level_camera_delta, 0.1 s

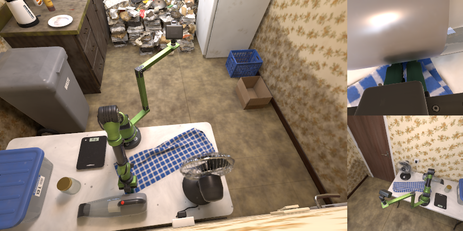R -216 1061 157, 4 93 -36, -99 0 -12, 10. Camera 1819, 2 84 55, 100 -3 0

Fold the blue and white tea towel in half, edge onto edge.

R501504502501500500495
